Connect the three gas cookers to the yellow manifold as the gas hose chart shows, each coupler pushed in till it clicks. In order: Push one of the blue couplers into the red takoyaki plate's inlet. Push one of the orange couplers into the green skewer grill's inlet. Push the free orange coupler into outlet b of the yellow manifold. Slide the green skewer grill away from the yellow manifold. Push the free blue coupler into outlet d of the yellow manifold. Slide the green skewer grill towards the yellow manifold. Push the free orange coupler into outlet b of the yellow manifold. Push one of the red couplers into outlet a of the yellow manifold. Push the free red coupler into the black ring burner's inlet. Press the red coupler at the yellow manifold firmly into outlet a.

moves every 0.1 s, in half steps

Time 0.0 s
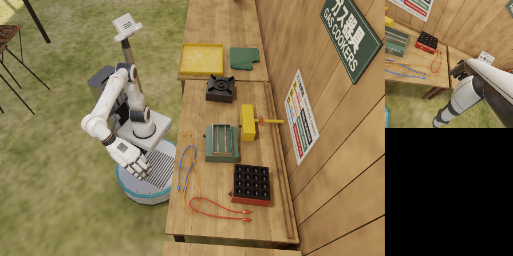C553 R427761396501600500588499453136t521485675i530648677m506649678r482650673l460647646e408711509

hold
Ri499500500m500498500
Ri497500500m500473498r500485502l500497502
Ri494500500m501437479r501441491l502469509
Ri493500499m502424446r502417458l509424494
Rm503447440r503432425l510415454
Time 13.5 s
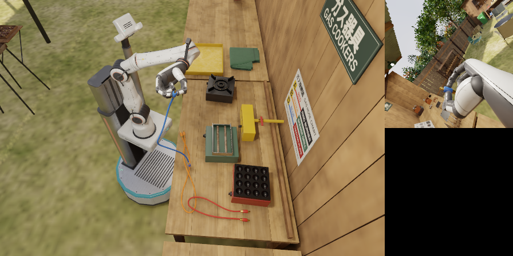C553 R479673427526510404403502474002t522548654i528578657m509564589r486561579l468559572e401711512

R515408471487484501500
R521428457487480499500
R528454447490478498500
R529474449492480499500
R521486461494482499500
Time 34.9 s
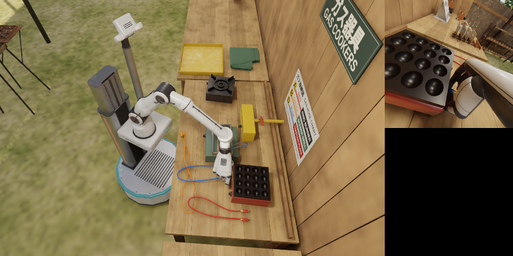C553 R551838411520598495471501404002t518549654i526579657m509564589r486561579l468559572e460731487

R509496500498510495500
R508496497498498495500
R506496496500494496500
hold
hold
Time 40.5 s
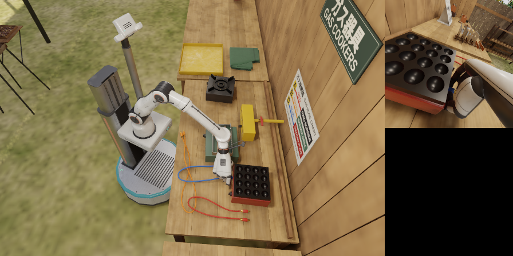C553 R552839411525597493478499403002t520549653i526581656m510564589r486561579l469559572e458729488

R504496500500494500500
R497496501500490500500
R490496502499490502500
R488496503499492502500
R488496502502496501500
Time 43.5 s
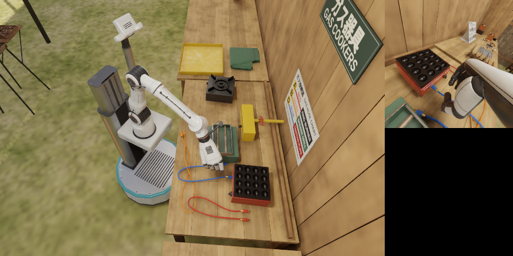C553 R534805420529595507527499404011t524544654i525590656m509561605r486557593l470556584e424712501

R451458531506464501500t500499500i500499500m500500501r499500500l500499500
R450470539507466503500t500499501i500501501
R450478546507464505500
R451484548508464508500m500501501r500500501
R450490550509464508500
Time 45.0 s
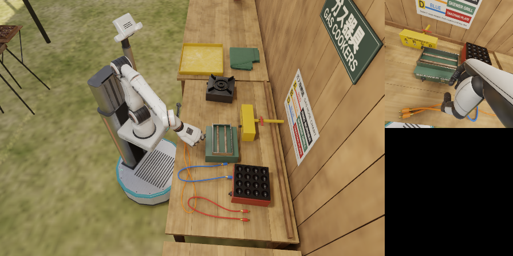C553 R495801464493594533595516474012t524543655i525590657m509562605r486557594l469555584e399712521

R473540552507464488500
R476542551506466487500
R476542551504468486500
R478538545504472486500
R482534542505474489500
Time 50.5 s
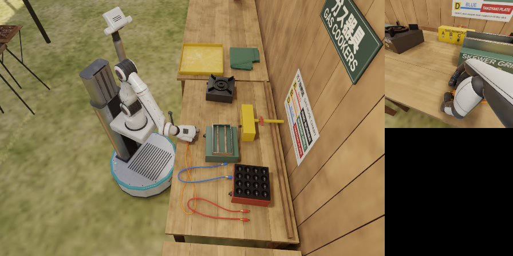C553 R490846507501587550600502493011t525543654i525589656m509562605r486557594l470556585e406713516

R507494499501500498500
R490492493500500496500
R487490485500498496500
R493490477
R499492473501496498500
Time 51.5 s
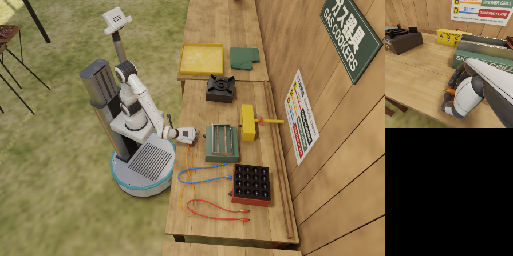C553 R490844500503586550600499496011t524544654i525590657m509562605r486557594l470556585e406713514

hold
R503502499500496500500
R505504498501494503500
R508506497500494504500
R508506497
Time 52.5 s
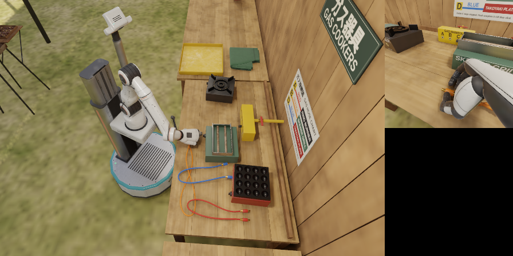C553 R494845499498586551600503501012t527543654i525590657m509562605r486557594l470556585e412715510

R509508495501506494500
R509510495499506493500t494501501
R509510495
R511510496t492501500
R512512497t494504500i500498501
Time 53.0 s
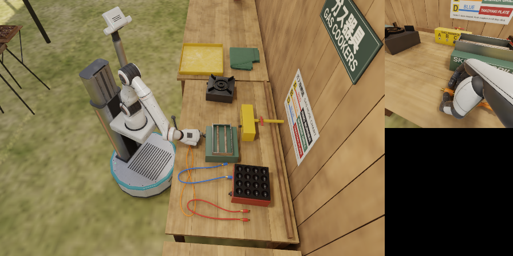C553 R496845498502587550600500497010t528542655i526585656m509562605r486557594l470556585e412715510

R510512498502500496500t496506499i500496501
Ri500496501
Rt496506499i500495500
Rt496504500i500495500
Rt496504498i500496498m500500499r500500499l500500499
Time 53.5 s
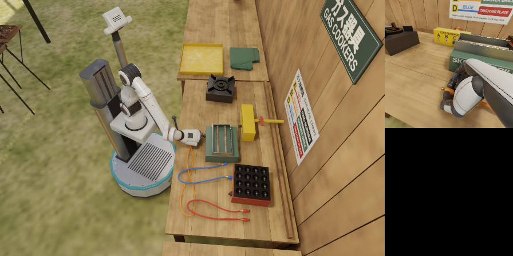C553 R497846498502587550600500496003t528546655i526579657m509562605r486557594l470556585e412715510

Rt497511495i502491494m500500496r500501496l500500496
R500510500t498518492i503485491m500499495r500500496l501500496
Rt498519492i503484491m500500495r500500496l501501496
Rt498520492i503484491m500500495r500500496l501501496
Rt498520491i503483491m500500496r500500496
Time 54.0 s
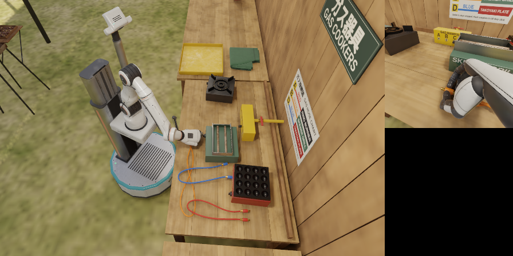C553 R498846498501587550600501496002t529546655i530578656m509562598r486557588l470557579e413715509

Rm500500496r500501496l500501497
Ri499483490m500500496r500501496l500501497
Rt499521490m500500496r500501496l500501497
Rm500500496r500501496l500501497
hold
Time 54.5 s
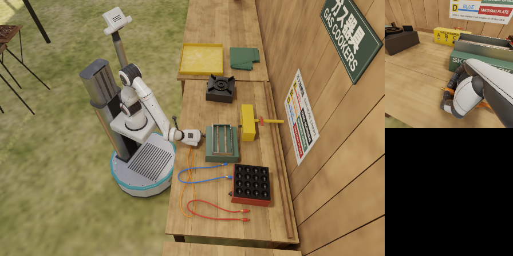C553 R498846498502587550600500496002t528546655i526578656m509562591r486558581l469559574e413715509

R498506499m500501497r499502498l500501498
R492490499497500501500
R485472495494504504500
R488464488493510506500m500501500r500502499
R493470482493516510500
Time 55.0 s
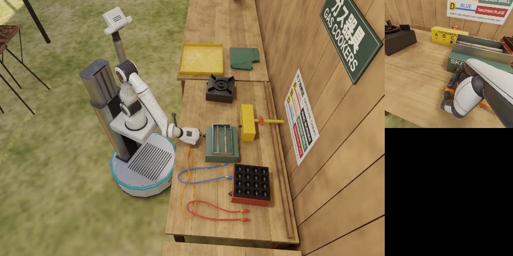C553 R495841496500589546599505491002t527547655i526578657m509563589r486561580l469559573e407713515

R500478476494522513500
R504484471494526515500
R506486470494528515500
R506486472494528515500
R502486470494530513500
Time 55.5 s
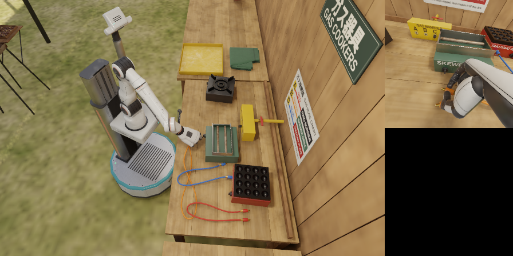C553 R496837488499590543593516468003t527547655i526578657m509564589r486561580l469559572e402712520

R500488470494530513500
R501492472493530510500
R504494471494532508500
R503496473496532505500
R501496472496530505500
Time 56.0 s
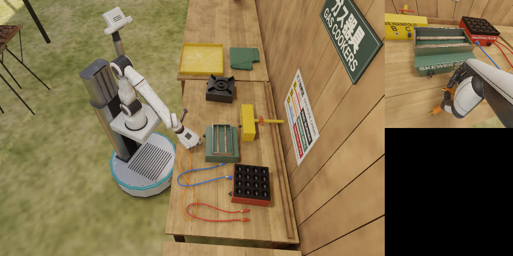C553 R497835479505592539576522439003t527547655i526578657m509564589r486561580l469559572e399711523

R500496474496532505500
R502496475496532505500
R501498477496532505500
R501498477496532505500
R501498478495532502500
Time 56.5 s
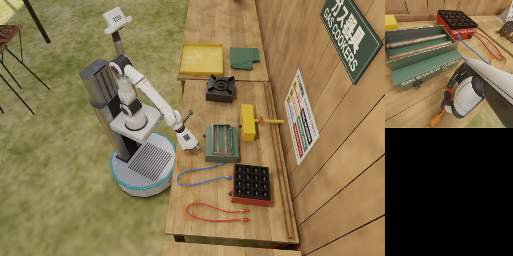C553 R498835472513593534552523418003t526547655i526578657m509564589r486561580l469559572e398711524

R500498480494530499500
R499500482492530499500t503520490
R496500483491528496500
R497500488492526494500
R496500489492526494500
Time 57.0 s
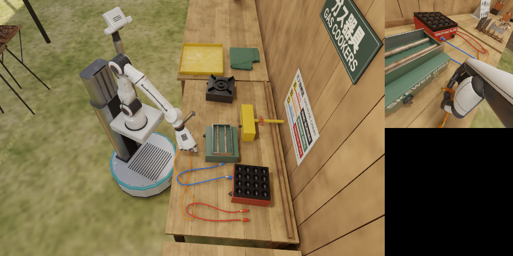C553 R499835467525594523529515406003t527547655i526578657m509564589r486561580l469559572e397711526

R497502492490524493500
R496504494490522493500
R497502492490522493500
R497502492491524492500t502516493i503487492m500501499r500500499l500500499
R499502493491524492500
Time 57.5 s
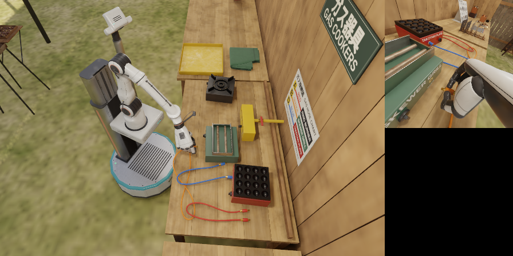C553 R498835464536593508509505401003t527547655i527578657m509564589r486561579l468559572e396711527

R499504493491522492500t502518491i503485490
R499502493492520494500t503520491i503483489l501500500
R498500495493516495500
Rt503518492i504485491
Rt503519491i504484490
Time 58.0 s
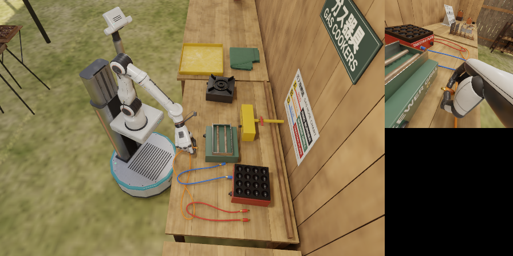C553 R499836463541591498497500400003t528547655i531578658m509565588r486561579l469560572e398711526

Ri503483489
R500500500500502500500t502520490i495482487
Rt504519490i495483488
R498498499t504516492i500485491
Rt504518491
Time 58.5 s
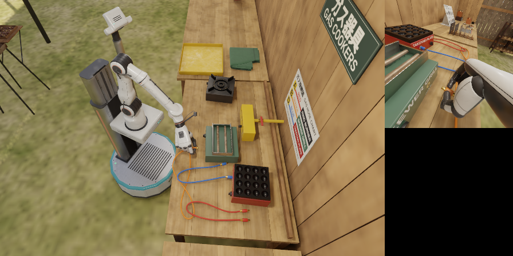C553 R499836463540591498496500400003t528547656i526578657m509564588r486561579l469560572e399711526

Rt503516492i503487492
Rt503517491i503486491
Rt502519490i503484490
Rt502520490i504483489
hold
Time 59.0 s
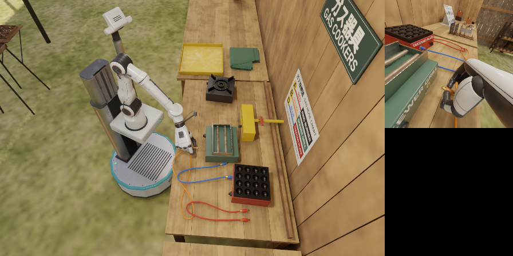C553 R499836463540591498496500400003t528547655i526578657m509564588r486561579l469560572e398711526

hold
hold
hold
hold
hold
hold
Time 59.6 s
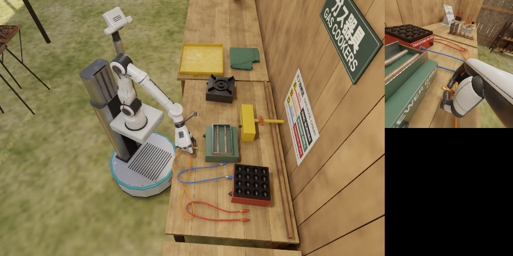C553 R499836463540591498496500400003t529548655i526578657m509564588r486561579l469560572e398711526

hold
hold
hold
hold
hold
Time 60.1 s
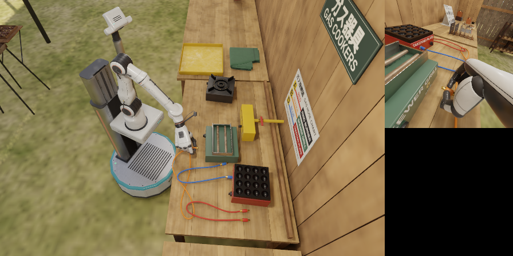C553 R499836463540591498496500400003t529548655i526578657m509564588r486561579l469560572e398711526

hold
hold
hold
hold
hold
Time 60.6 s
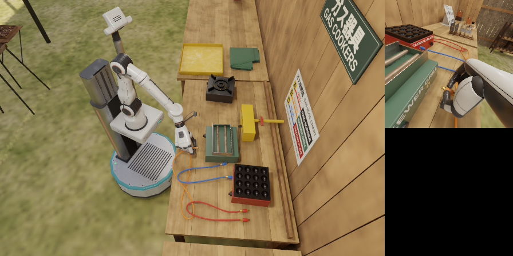C553 R499836463540591498496500400003t529548655i526578657m509564588r486561579l469560572e398711526

hold
hold
hold
hold
hold
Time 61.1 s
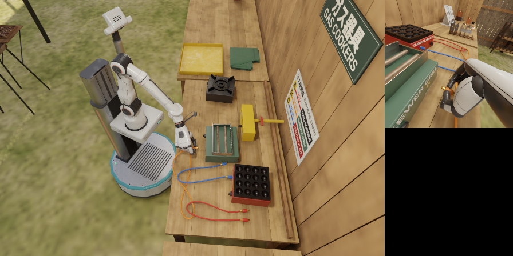C553 R499836463540591498496500400003t529548655i526578657m509564588r486561579l469560572e398711526

hold
hold
hold
hold
hold
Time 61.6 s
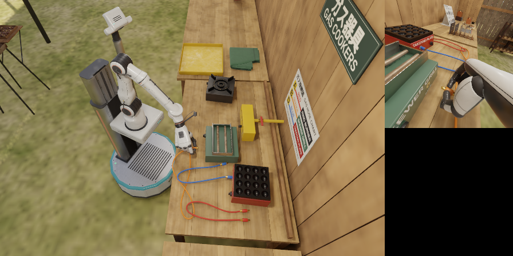C553 R499836463540591498496500400003t529548655i526578657m509564588r486561579l469560572e398711526

hold
hold
hold
hold
hold
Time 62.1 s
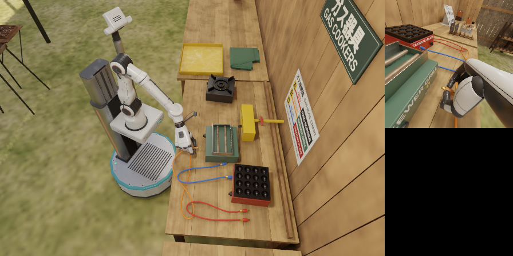C553 R499836463540591498496500400003t529548655i526578657m509564588r486561579l469560572e398711526

hold
hold
hold
hold
hold
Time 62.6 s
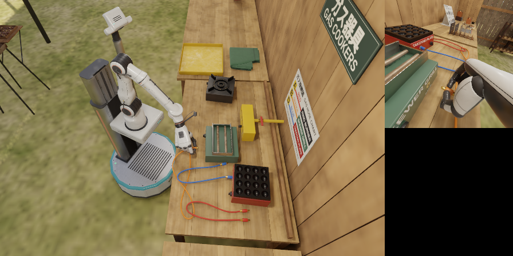C553 R499836463540591498496500400003t529548655i526578657m509564588r486561579l469560572e398711526

hold
hold
hold
hold
hold
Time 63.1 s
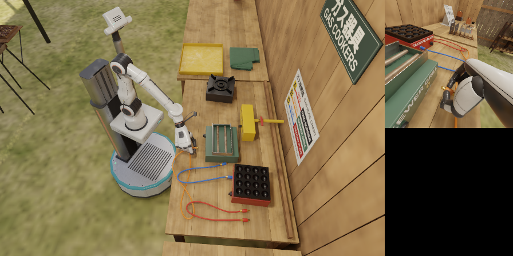C553 R499836463540591498496500400003t529548655i526578657m509564588r486561579l469560572e398711526

hold
hold
hold
hold
hold
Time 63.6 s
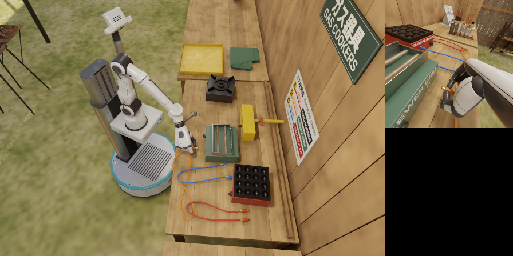C553 R499836463540591498496500400003t529548655i526578657m509564588r486561579l469560572e398711526

hold
hold
hold
hold
hold
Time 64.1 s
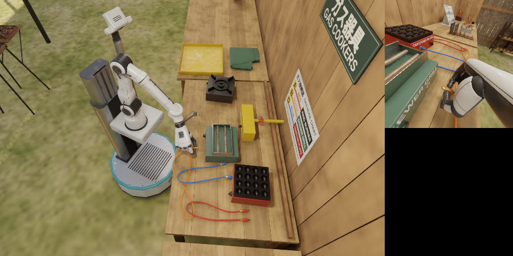C553 R499836463540591498496500400003t529548655i526578657m509564588r486561579l469560572e398711526

hold
hold
Rt501519491
hold
hold
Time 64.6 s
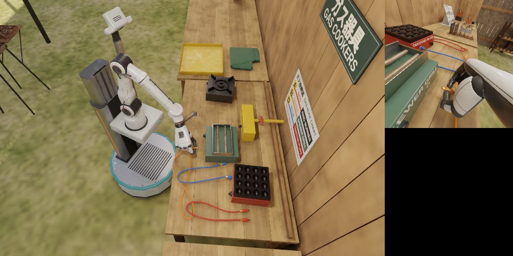C553 R499836463540591498496500400003t529548655i526579657m509564588r486561579l469560572e398711526

hold
hold
hold
hold
hold
